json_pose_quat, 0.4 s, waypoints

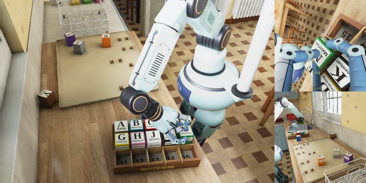R 272 341 97, -70 13 -70, 69 -12 -71, 31, tips 0 -10 138, 30 5 144, -30 5 144. Base. Camera 577 780 764, -21 -70 -68, -96 28 0
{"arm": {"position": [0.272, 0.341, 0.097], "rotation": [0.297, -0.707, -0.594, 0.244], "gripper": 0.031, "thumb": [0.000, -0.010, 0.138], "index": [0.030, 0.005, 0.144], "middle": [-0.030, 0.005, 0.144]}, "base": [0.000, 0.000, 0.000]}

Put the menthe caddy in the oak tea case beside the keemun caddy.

{"arm": {"position": [0.260, 0.345, 0.103], "gripper": 0.036, "thumb": [0.000, -0.013, 0.138], "index": [0.033, 0.006, 0.144], "middle": [-0.032, 0.006, 0.144]}}
